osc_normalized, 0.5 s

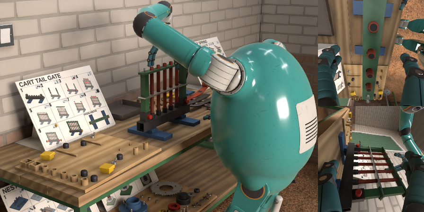R 287 -174 961, 23 95 21, -23 -16 96, 126, tips 0 -75 146, 12 74 147, -12 74 147. L 439 -21 1144, 0 -1 -100, -100 -3 0, 121, tips 0 69 147, 12 -69 148, -12 -69 147. Base. Camera -721 1568 1523, 58 -77 -28, -80 -60 -1

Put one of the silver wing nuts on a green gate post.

[0.000, 0.000, 0.000, 0.000, 0.000, 0.000, -1.00, 0.000, 0.000, 0.000, 0.000, 0.000, 0.000, 0.000, 0.000, 0.000, -0.013, 0.211, 0.184, 0.009, -0.005, 0.300, -0.82, 0.000, -0.019, -0.009, 0.000, 0.016, -0.005, 0.000, 0.019, -0.005, 0.000, 0.000, 0.000]
